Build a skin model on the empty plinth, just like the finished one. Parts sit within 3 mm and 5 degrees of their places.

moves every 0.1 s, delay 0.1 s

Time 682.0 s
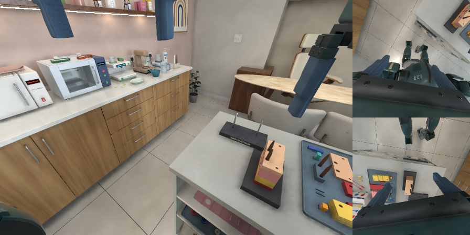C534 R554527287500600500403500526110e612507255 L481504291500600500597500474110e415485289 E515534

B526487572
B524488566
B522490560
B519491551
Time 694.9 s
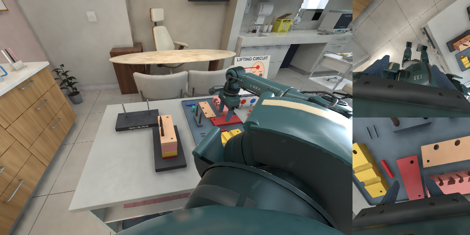C540 R560615387500600500480500598065e592558319 L433501238500600500562500579110e409482177 E448540

R500513500
R500512500
R500511500
R500510500
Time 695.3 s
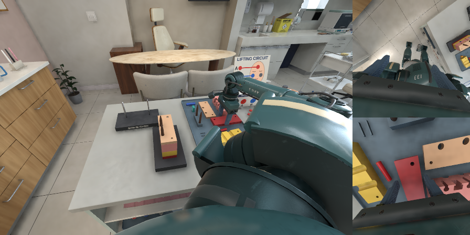C540 R559621387500600500480500598065e592558320 L433501238500600500562500579110e409482177 E448540

R500509500
R500506500
R500503500
R500501500
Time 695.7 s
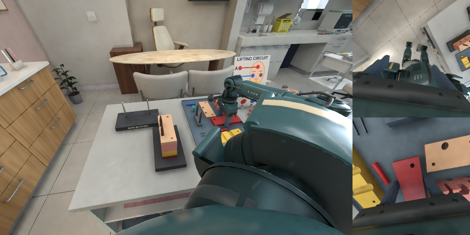C540 R560624387500600500480500598065e591558320 L433501238500600500562500579110e409482177 E448540

hold
hold
R499500500500500500477
hold
hold
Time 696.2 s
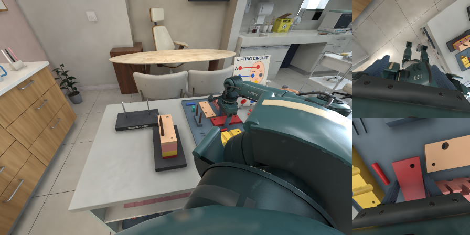C540 R559624387500600500480500598056e591558320 L433501238500600500562500579110e409482177 E448540

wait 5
R500499500
R500497500
R500493500e500503498
R500490500
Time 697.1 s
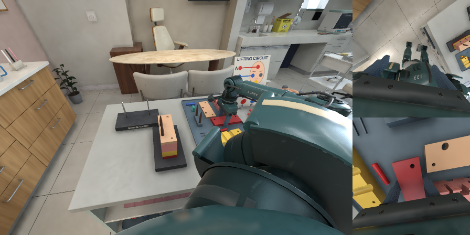C540 R559623387500600500480500598056e591558320 L433501238500600500562500579110e409482177 E448540

R500487500
R500485500
R500482501
R500480500
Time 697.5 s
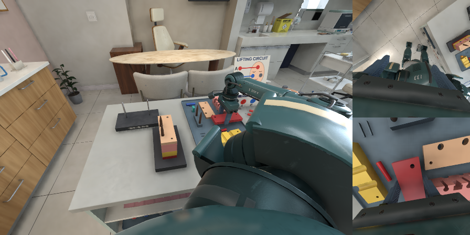C540 R559618387500600500480500598056e592558319 L433502238500600500562500579110e409482176 E448540

R500479500e500500500
R499479500
R499478500
R500478500
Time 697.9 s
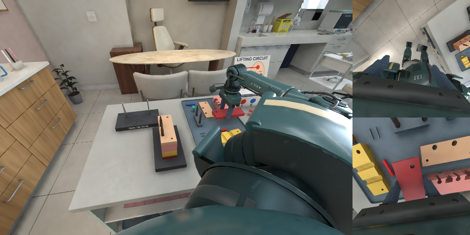C540 R559609387500600500480500598056e592558319 L433502238500600500562500579110e409482176 E448540

R499478500
R496479500e498499504
R492479500
R488480501
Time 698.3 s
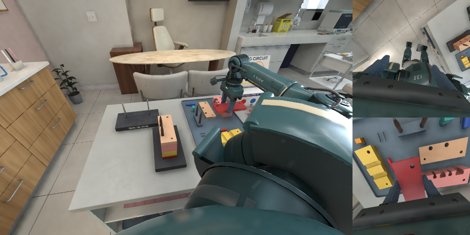C540 R558600387500600500480500598056e591556321 L433501238500600500562500579110e409482177 E448540

R484482501
R480485500500501500500
R476486500
R473488501
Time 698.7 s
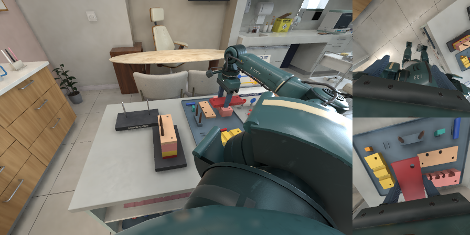C540 R551593387500600500481500598056e589553325 L433501238500600500562500579110e409482177 E448540

R470492501
R469496501
R467498500
R464499500
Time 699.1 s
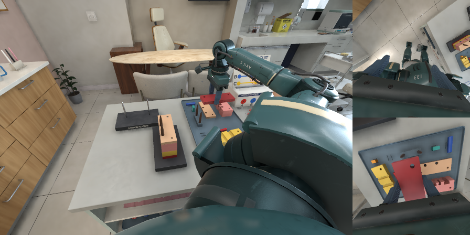C540 R538590388500600500481500598056e584549331 L433501238500600500562500579110e409482177 E448540

R462500501
R461500502
R459500502
R458500502
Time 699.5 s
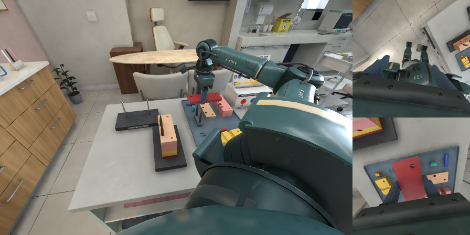C540 R522590388500600500481500598056e576543339 L433501238500600500562500579110e409482177 E448540

R457500503
R457500503e470481517
R457499502
R457498501
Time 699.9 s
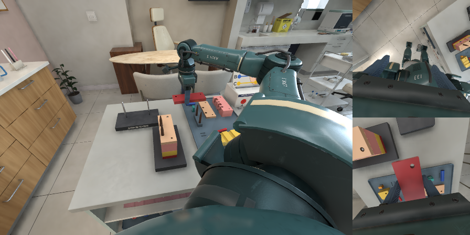C540 R504591389501600500481501598056e563536346 L433502238500600500562500579110e409482176 E448540

R458500501500501500500e465486513
R458499503
R458498502
R459499500
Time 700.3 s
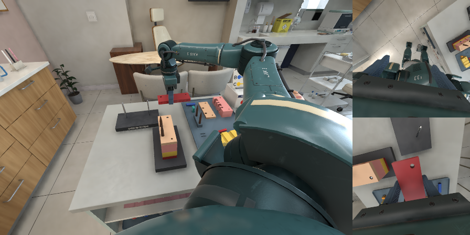C540 R486591390501600499482501598056e548531351 L433502238500600500562500579110e409482176 E448540

R461499501
R462499502
R464499501
R467499500
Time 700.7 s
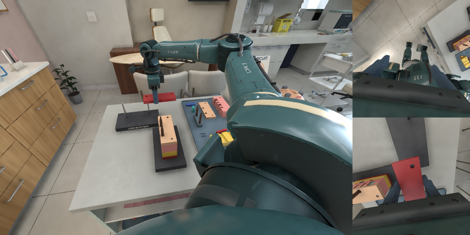C540 R470591391501600499482501598056e533529353 L433502238500600500562500579110e409482176 E448540

R471501500
R473502500
R476502501e475498497
R479501501
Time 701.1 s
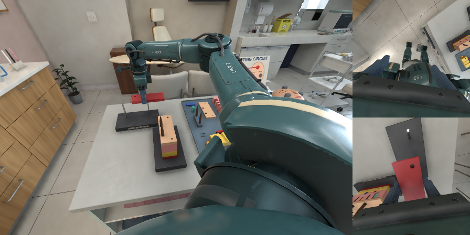C540 R458592391501600499482501598056e521529353 L433502238500600500562500579110e409482176 E448540

R483501501
R485501500
R490501500
R494500500
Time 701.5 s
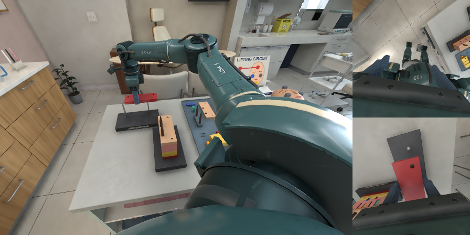C540 R451592391501600499482501598056e514530352 L433502238500600500562500579110e409482176 E448540

hold
R499499500
R500499500500501500500
hold
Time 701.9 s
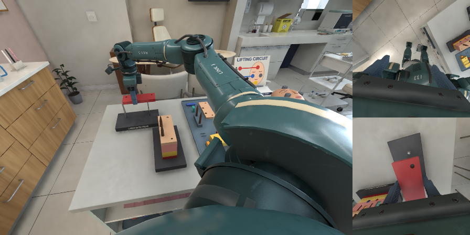C540 R450592391500600500482500598056e513530352 L433502238500600500562500579110e409482176 E448540

hold
R499499500
R498500500
R496500498
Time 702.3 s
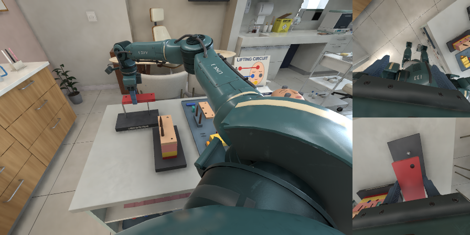C540 R449592391500600500483500598056e513530352 L433502238500600500562500579110e409482176 E448540

R494500498
R492500497
R492500497
R492501498
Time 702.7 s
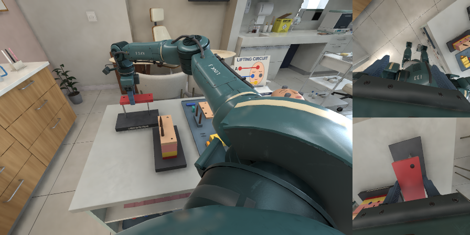C540 R446592390500600500483501598056e510530351 L433502238500600500562500579110e409482176 E448540

R494502499500499500500
R495502499
R496502499
R498503499
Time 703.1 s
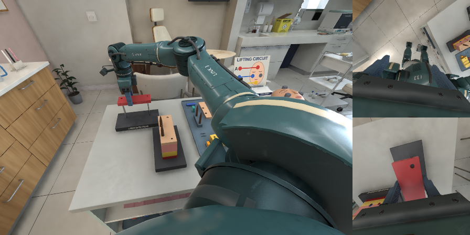C540 R444593390500600499482501598056e508531351 L433502238500600500562500579110e409482176 E448540

R500503499
R500503500
R500503500
R500504499
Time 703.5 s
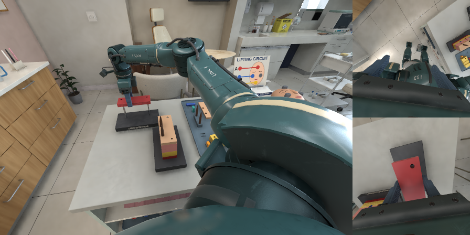C540 R444595390500600499482501598056e507532351 L433502238500600500562500579110e409482176 E448540

R500504500
R501503500
R500502500
R500502500
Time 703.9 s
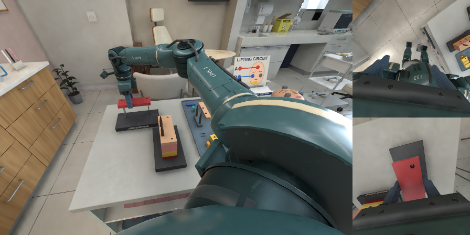C540 R444597389500600500482501598056e507532351 L433502238500600500562500579110e409482176 E448540

R500502500
R500501500
hold
R500500500
hold
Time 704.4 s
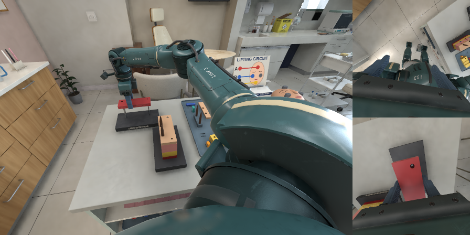C540 R444597389500600500482501598056e507533351 L433502238500600500562500579110e409482176 E448540

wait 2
R500500500
R500501500
R500503500
R500505500
R500506500
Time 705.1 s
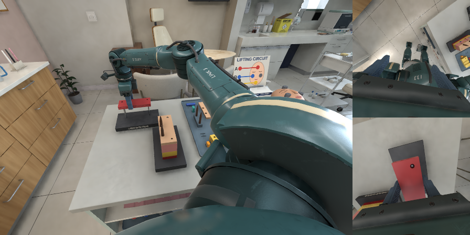C540 R444599390500600500482501598056e507533351 L433502238500600500562500579110e409482176 E448540

R500507500
R500509500
R500510500
R501510500
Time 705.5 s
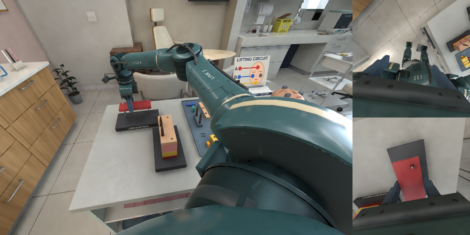C540 R444603390500600499482501598056e507535351 L433502238500600500562500579110e409482176 E448540

R501511500
R501512500
R500512500
R499512500
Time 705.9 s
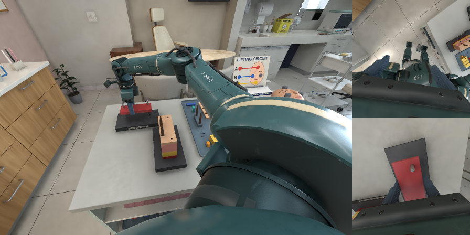C540 R444608390500600499482501598056e507538351 L433502238500600500562500579110e409482176 E448540

R499512500
R500512500
R500513500
R500512500
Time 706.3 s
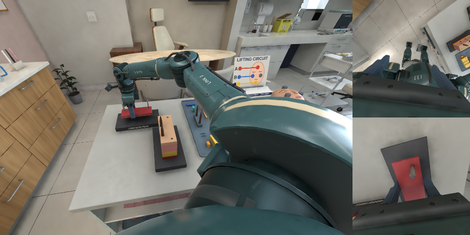C540 R444613390500600499482501598056e505540351 L433502238500600500562500579110e409482176 E448540

R500510500
R500509500
R500508500
R500506500
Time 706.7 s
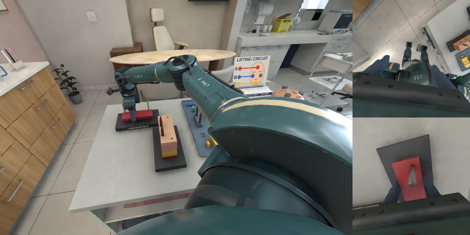C540 R444617390500600499482501598056e505543350 L433502238500600500562500579110e409482176 E448540

R500505500
hold
R500502500
hold
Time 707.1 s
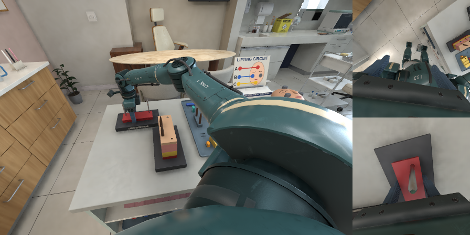C540 R444619390500600500482501598056e504543350 L433502238500600500562500579110e409482176 E448540

hold
hold
R500500500500500500514
R500500500500500500511
hold
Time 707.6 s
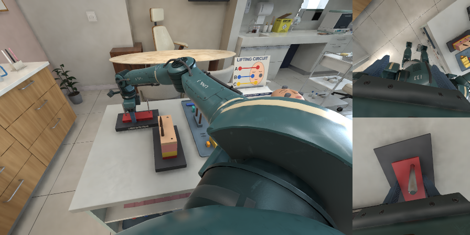C540 R444619390500600500482501598062e504544350 L433502238500600500562500579110e409482176 E448540

hold
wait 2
R500498500
R500495501
R500491501
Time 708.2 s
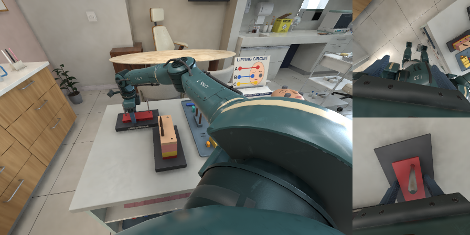C540 R444618390500600500482501598067e504543350 L433502238500600500562500579110e409482176 E448540

R501489501
R501486500
R501482500
R500480499
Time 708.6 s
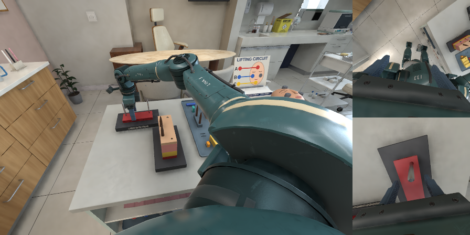C540 R444612390500600500482500598067e506540351 L433502238500600500562500579110e409482176 E448540

R499480499
R499479499
R500478500
R500478500e501486499
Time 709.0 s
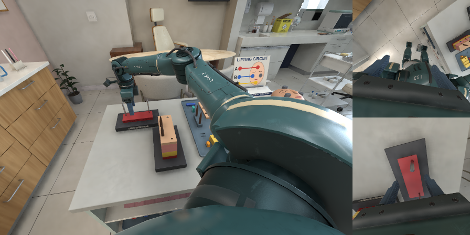C540 R444603390500600500482500598067e507536351 L433502238500600500562500579110e409482176 E448540

R500479500
R500480500
R501483500
R500485500
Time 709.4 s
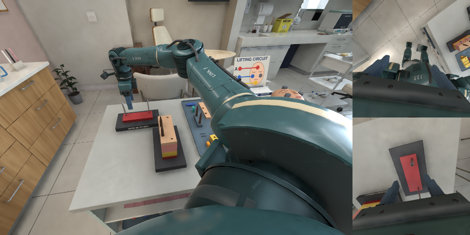C540 R444595390500600500482500598067e508532351 L433502238500600500562500579110e409483176 E448540

R500487500
R502490500
R504494499
R509497498
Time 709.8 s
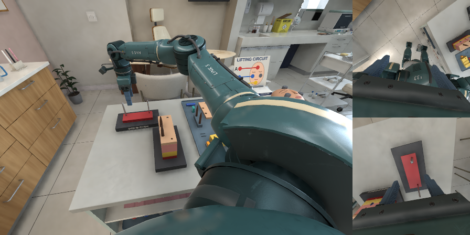C540 R445591390500600500482500598067e509530351 L433502238500600500562500579110e409483176 E448540

R513499497
R517500495
R520501494
R523500493500499500500
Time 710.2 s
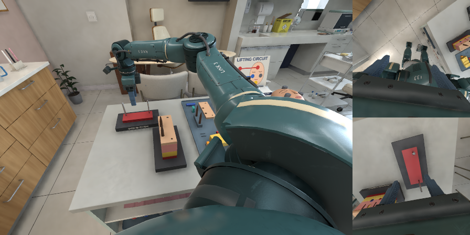C540 R451591388500600500482500598067e517529352 L433502238500600500562500579110e409483176 E448540

R527500491
R530500490
R533500489
R535500489500499500500
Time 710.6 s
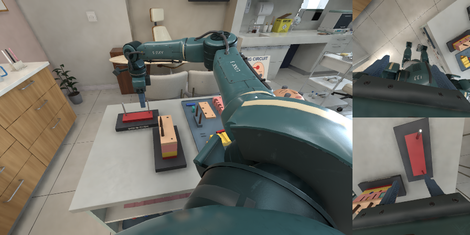C540 R464591384500600500481500598067e532528353 L433502238500600500562500579110e409483176 E448540

R538500489
R540501489
R541501489499499499500
R542500488499498499500
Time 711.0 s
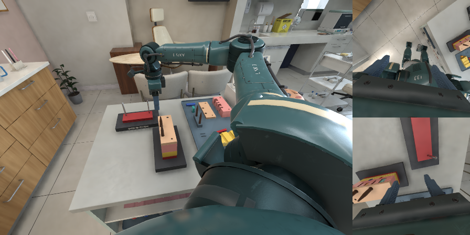C540 R480591379500600500480500598067e550531351 L433502238500600500562500579110e409483176 E448540

R543499487
R543499487500499500500
R543499488
R545500488500499499500
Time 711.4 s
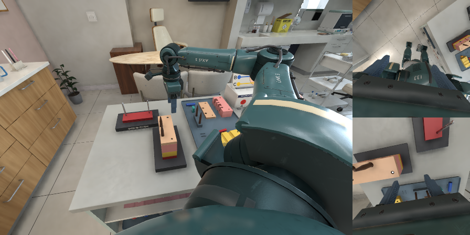C540 R498591373500600500478500598067e568538344 L433502238500600500562500579110e409483176 E448540

R545500487499499499500e536525476
R544501487499499500500
R543502488e530528472
R542504489500499499500
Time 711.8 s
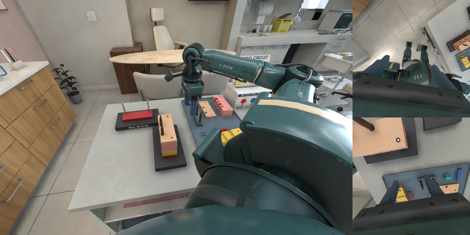C540 R517590368500600500477500597067e582548333 L433501238500600500562500579110e409482177 E448540

R540508489500498499500
R540510488e525513468
R538509489e524503467
R536510489499499500500e522496468
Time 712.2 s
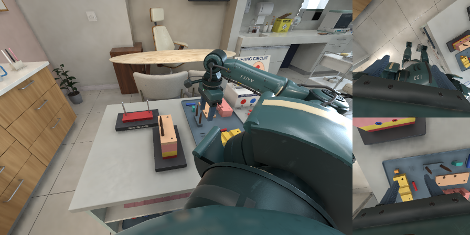C540 R534594363500600500475500597067e593555319 L433501238500600500562500579110e409482177 E448540

R534511490
R532513491500499500500
R528513493
R525513494
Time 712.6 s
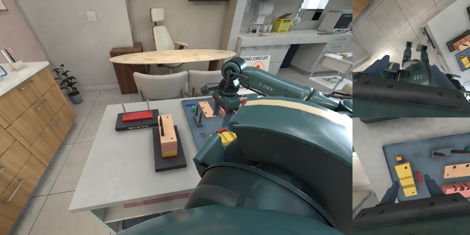C540 R547599359500600500473500596067e599555307 L433501238500600500562500579110e409482177 E448540

R523513494
R518512495
R514511496500499499500
R510511497
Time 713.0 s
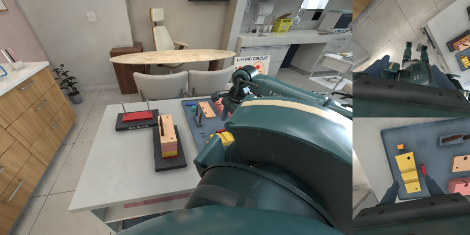C540 R555604357500600500473500596067e602556299 L433501238500600500562500579110e409482177 E448540

R506510497e501504493
R503509498
R501507499
R500505500
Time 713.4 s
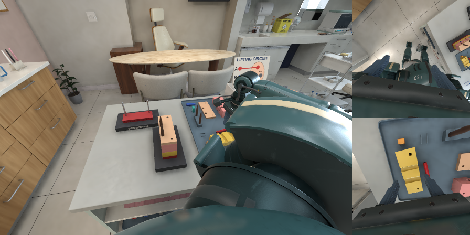C540 R557608356501600500473500596067e602557297 L433502238500600500562500579110e409482176 E448540

R500503500
hold
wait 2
R500501500500500500503
R501503500
